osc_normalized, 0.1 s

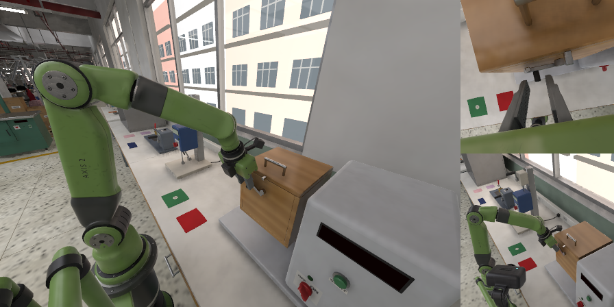R 367 -123 304, 40 0 -92, 0 -100 0, 30. Camera 59 -409 618, 58 69 -43, 77 -64 0

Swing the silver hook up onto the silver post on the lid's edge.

[0.005, 0.001, -0.034, 0.000, 0.000, 0.000, 0.42]
